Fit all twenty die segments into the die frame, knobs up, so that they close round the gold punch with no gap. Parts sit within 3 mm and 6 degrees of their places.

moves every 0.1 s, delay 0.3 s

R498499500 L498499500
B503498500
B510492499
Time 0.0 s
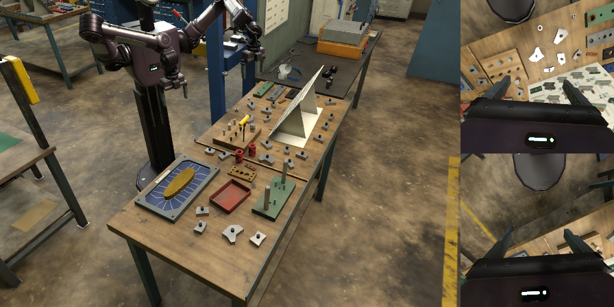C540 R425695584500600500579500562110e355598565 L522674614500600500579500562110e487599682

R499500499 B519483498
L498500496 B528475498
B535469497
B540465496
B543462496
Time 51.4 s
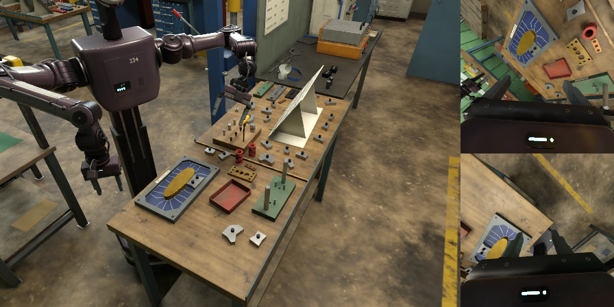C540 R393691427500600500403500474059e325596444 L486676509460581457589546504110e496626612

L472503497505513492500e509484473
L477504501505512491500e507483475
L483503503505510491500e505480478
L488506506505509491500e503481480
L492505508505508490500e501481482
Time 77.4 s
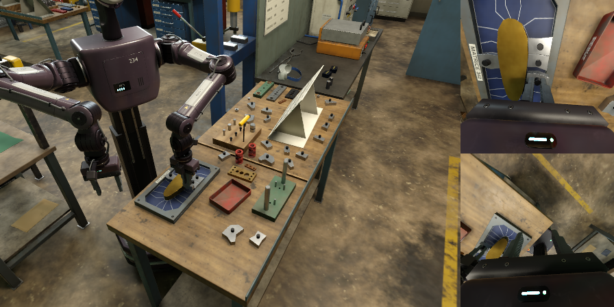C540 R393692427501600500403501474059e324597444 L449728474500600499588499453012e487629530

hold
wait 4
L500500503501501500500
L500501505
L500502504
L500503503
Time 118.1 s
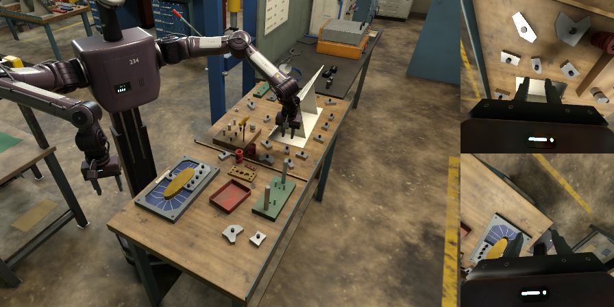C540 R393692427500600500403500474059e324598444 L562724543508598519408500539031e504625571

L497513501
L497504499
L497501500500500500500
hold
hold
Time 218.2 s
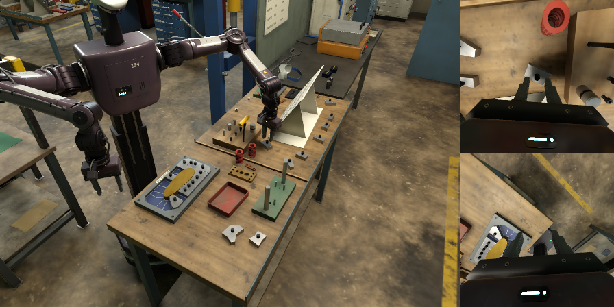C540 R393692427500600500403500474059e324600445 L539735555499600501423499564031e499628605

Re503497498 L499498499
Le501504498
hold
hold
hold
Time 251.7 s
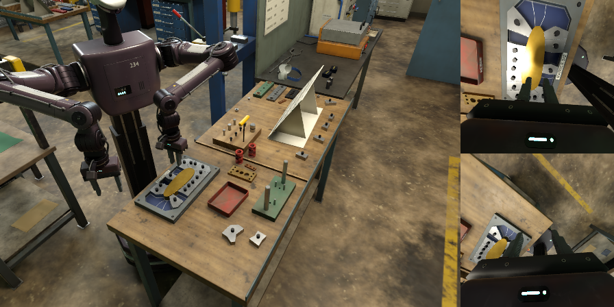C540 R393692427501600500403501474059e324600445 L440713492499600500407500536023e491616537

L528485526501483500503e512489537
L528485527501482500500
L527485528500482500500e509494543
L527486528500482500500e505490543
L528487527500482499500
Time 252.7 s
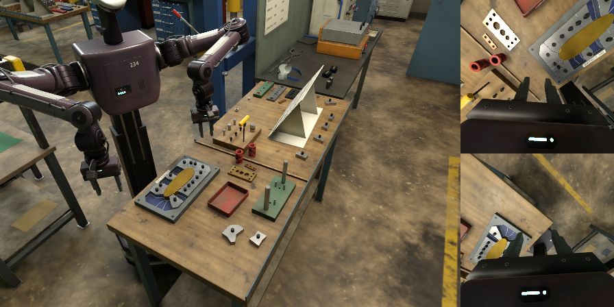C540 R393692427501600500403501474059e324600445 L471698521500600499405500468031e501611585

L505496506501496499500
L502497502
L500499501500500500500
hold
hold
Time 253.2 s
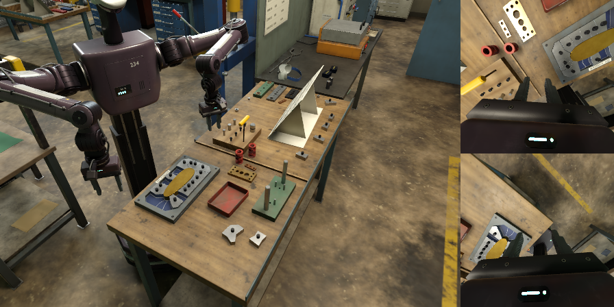C540 R393692427501600500403501474059e324600445 L476696526500600500410500457031e501613593

L499499501
hold
L498499500
hold
hold
hold
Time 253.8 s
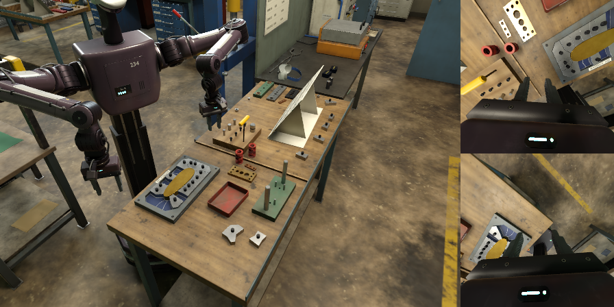C540 R393692427500600500403501474059e324600445 L476696526500600500410500457031e501613593

B500499501
B501494503
B502485507
B502477511
B503469515
B504461518
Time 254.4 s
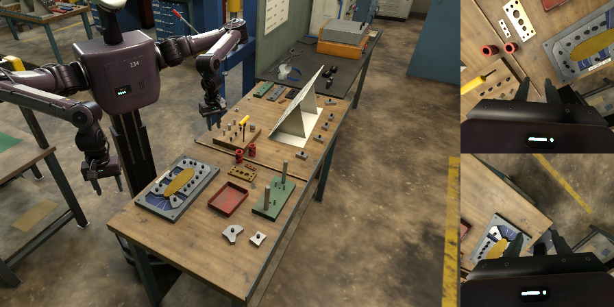C540 R393691427500600500403500474059e323600442 L475696526499600500410499456031e498613593

B505454521
B506450524
B507445526
B508442528
B508439529
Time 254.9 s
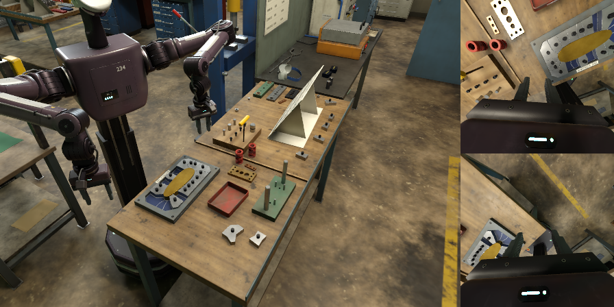C540 R386692414501600500405501467059e315600423 L462696518500600500413500450031e479613586

B508438529
B508437530
B508438530
B507440528
B507444527
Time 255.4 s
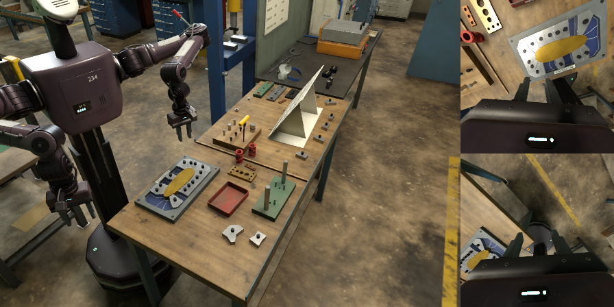C540 R379692392500600500410501457059e307600393 L442696504500600500419500441031e451613574

B507449525
B506453522
B505459519
B504467516
B503475512
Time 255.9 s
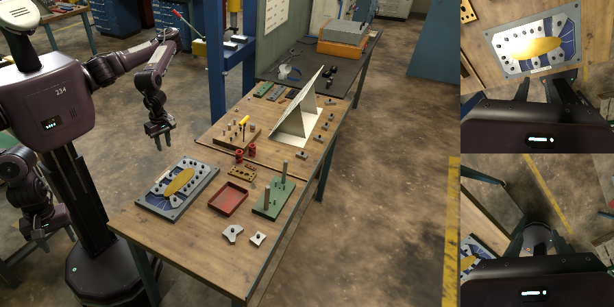C540 R373692371501600501415501448059e302600366 L424696489500600500426500433031e427613560

B501482509
B500490505
B500496503
B500496508
B500491519
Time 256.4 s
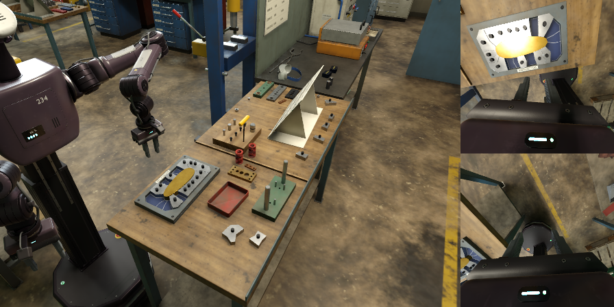C540 R372692361500600501417501444059e300600355 L416696481500600500429500429031e417613554

B500484530
B500479538
B501474546
B501470554
B501467561
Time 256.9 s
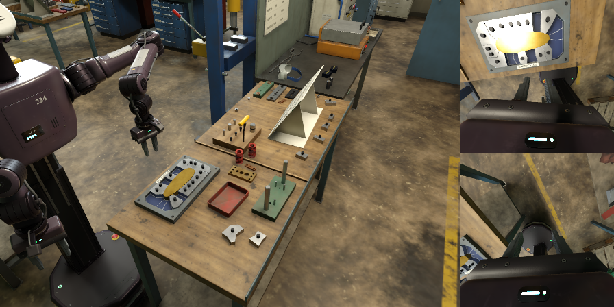C540 R377691363500600500422500438059e307600349 L414696486500600499435499424031e407613558

B501464567
B502462572
B502460575
L499499499 B502459577
B502458578
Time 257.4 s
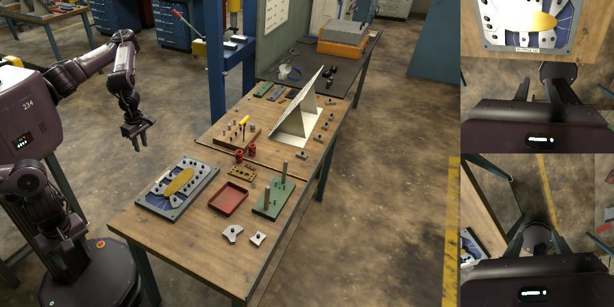C540 R393692365500600500438501422059e330600336 L400696493500600500454499411031e376613563

B503458578
B502458577
B502460574
B502463570
B502466564
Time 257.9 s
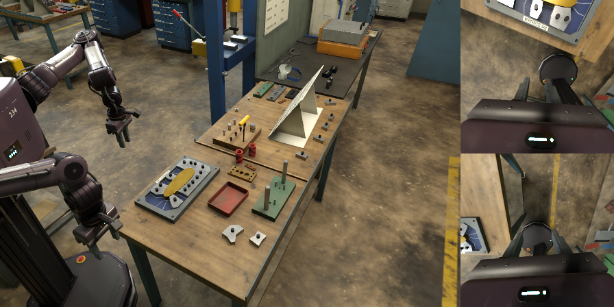C540 R412691375500600501464501407059e361600328 L381696499500600500482500402031e337613558

B501469558
B500472551
B500477543
B500482534
B500487524
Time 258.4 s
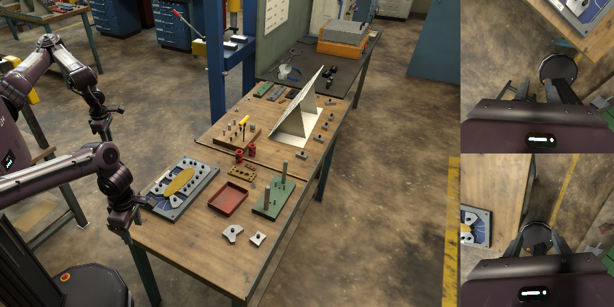C540 R426692387500600501488501401059e386600329 L365696500500600500507500400031e309613546

B500492514
B500497506
B500496507
B501491514
B502485524
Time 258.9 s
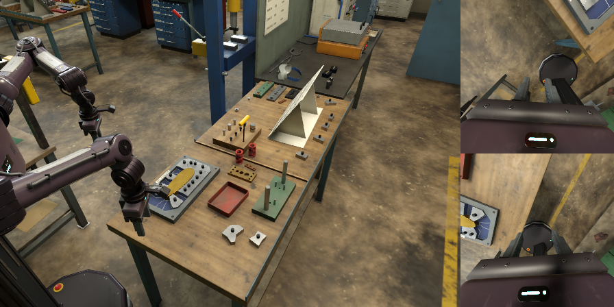C540 R431692392500600501498501400059e395600330 L358696498500600500517500401031e300613541

B503479534
B504474543
B504469551
B505464558
B506461564
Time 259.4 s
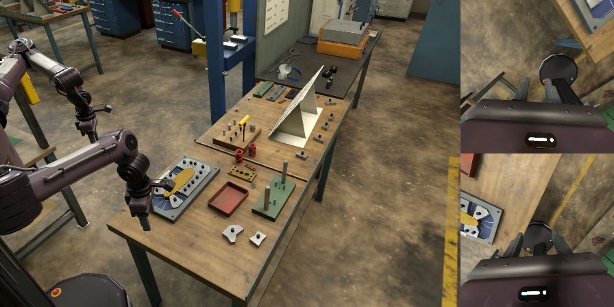C540 R435691398500600500507500400059e407600333 L353696497500600500526499403031e290613532

B507458569
B508455573
B508454576
B508453578
B508452579
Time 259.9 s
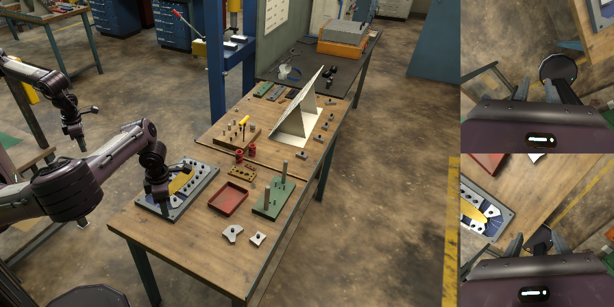C540 R445691413500600500531500405059e435600344 L342696490500600500548499412031e271613507

B508453578
B508454575
B508456572
B507459569
B506462563
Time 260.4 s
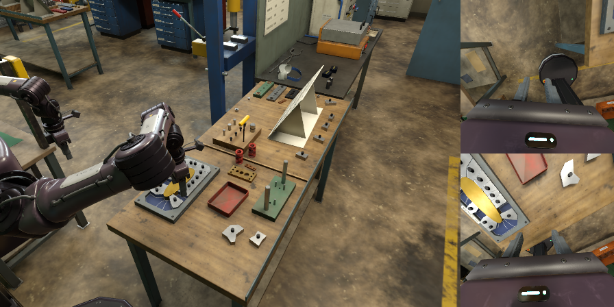C540 R452692434499600500558501419059e463600366 L331696477500600500572500431031e258613473

B505466556
B504471548
B503476540
B503480532
B502486522
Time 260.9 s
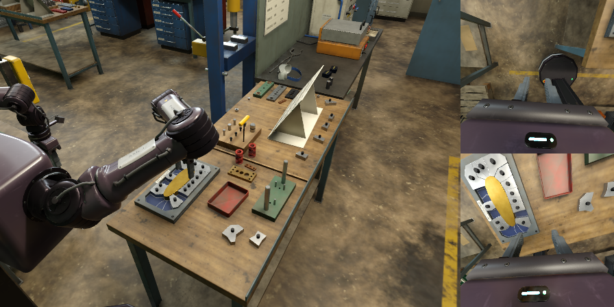C540 R454692453499600500576501435059e479600388 L326696465500600500587500450031e255613445

B501492513
hold
hold
hold
hold
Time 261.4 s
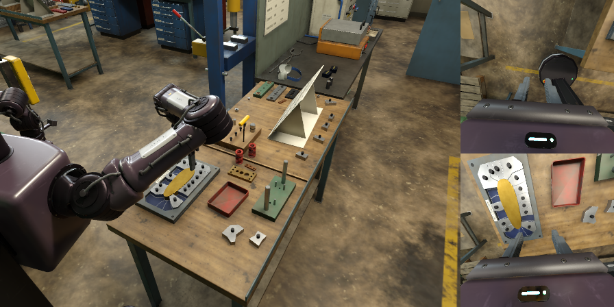C540 R453692460499600500582501442059e484600396 L324696460500600500591500459031e256613436

hold
hold
hold
hold
hold
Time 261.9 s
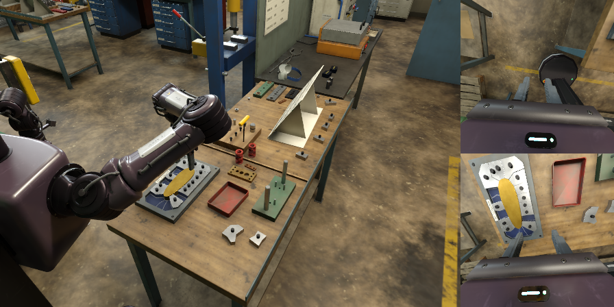C540 R452692460499600500582501442059e484600396 L324696460500600500591500458031e256613436

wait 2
R506503493500501500500
R514509486500502500493
R523515479500502500500
R531519474500503500487
R533522471500504500500
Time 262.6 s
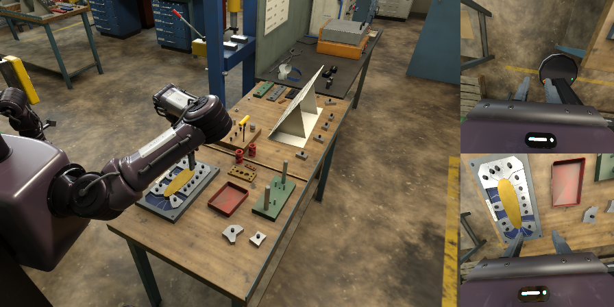C540 R454693458500600500581500441059e486601393 L324696460500600500591500458031e256613436

R531523471500503500487e516524471
R530523470500503500500
R531522469500504500494
R531521469500504499500e509527466
R532521468500503499497
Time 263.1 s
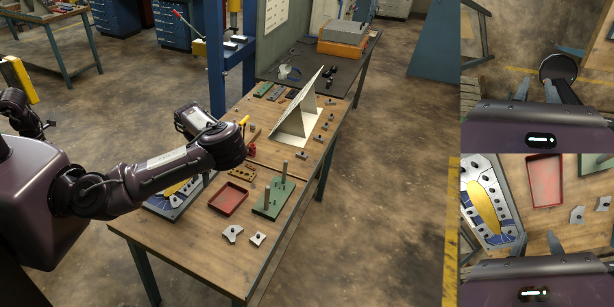C540 R471705444499600500578501437041e495613376 L324696460500600500591500458031e256613436

R532524469500503500500e503526469
R529528473500503500500
R524533477500503499500
R518536483500502499500e499511493
R511533489
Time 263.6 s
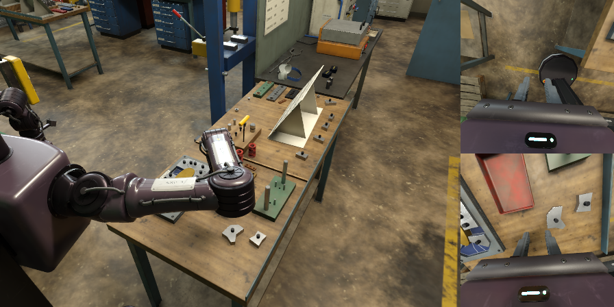C540 R489718428499600500573501432032e498627357 L324695460500600500591500458031e256613436

R506528494
R502520497
R501512498
R500505498
hold
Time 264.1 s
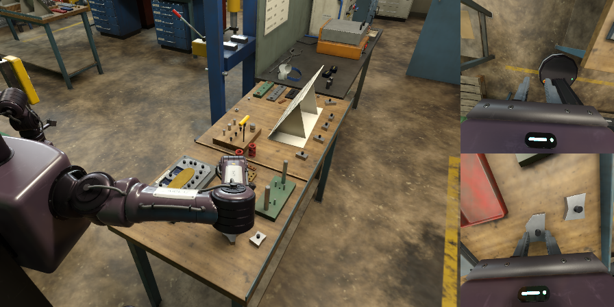C540 R497736421499600500572500430032e498630357 L324696460500600500591500458031e256614436

hold
hold
hold
hold
R499499500
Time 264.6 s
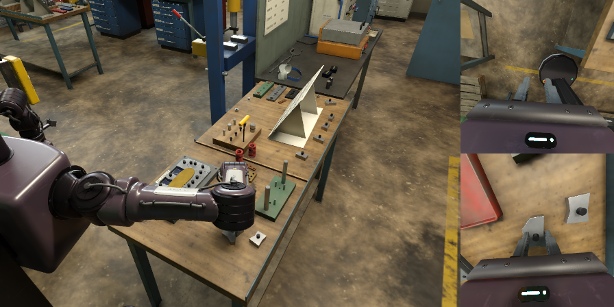C540 R497738421500600500572500430032e498631357 L324696460500600500591500458031e256614436

hold
R499498500
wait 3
R497501498
R495502497500500500468
hold
hold
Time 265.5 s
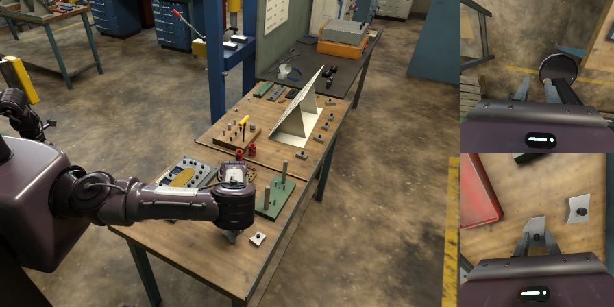C540 R496738421500600500572500430032e498631357 L324696460500600500591500458031e256614436

hold
hold
hold
hold
hold
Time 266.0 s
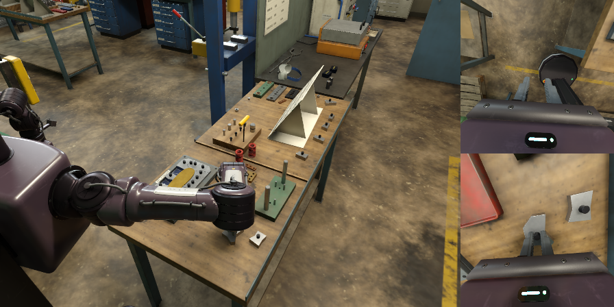C540 R496739420500600500572500430012e498631357 L324696460500600500591500458031e256614436

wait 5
R499490499500497500500
R499480500500493500500
R495471504501488500500e499503493
R489467506500484500500
R482474509500483500500
R475484512500483500500
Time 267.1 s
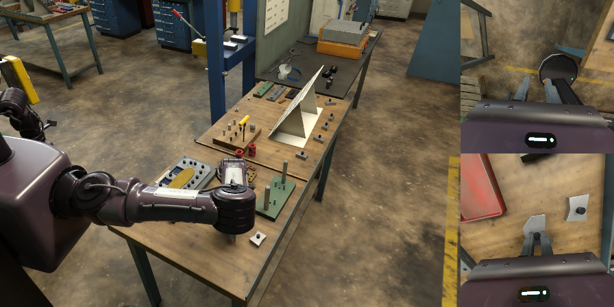C540 R495732421499600500579501438012e498631354 L324696460500600500591500458031e256614436

R469492514500483499500
R466495516500483499500e501496526
R466497515500483500500 Le501497502
R468496514500483501500e499496527
R468496515501483501500 Le501497502
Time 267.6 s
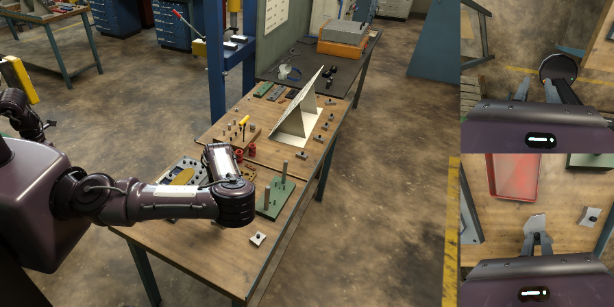C540 R481725428500600499594500467012e498629362 L324696460500600500591500458031e256615435

R468498513500483500500e497499530
R467495516501483500500
R466496514500483500500
R467493516501483500500
R468495516500483500500
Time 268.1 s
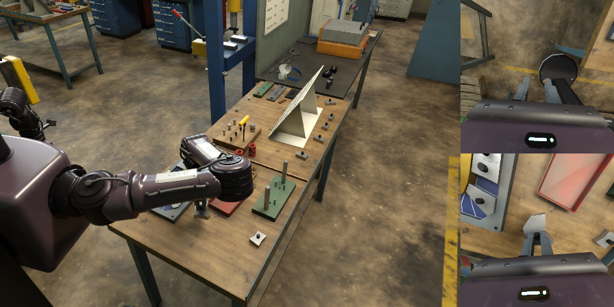C540 R464724437500600499600500500012e497627377 L324696460500600500591500458031e256614436

R467497516500483500500e486494536
R467497515500483500500
R467496514500483500500e482491534
R466496514501483501500
R467496513501483500500
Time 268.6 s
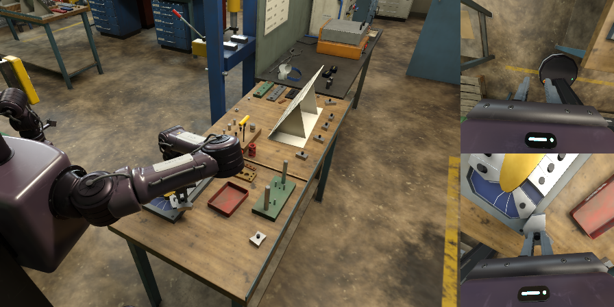C540 R445723446500600499594500533012e490624396 L324696460500600500591500458031e256615435

R468496513500483500500
R469496514500483500500
R470496514500483500500e477495526
R471496514501483501500
R473498513501484501500
